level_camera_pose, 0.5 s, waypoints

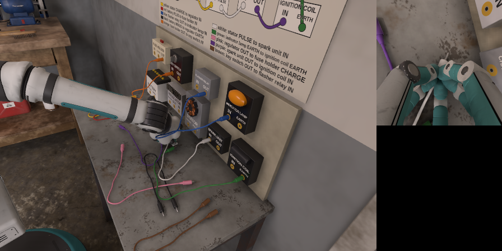R -36 528 666, 15 73 67, 88 21 -43, 6, tips 0 -11 147, 9 -3 145, 7 8 146, -4 10 145, -9 -5 145. Base. Camera 553, 3 59 80, 100 -5 0
R491632416515573567588521457006t500500500i500500500m500500500r500500500l500500500 B500500500

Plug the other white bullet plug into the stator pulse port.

R491631416515573567588521457000t500508495i491503495m493492493r504490494l511505494
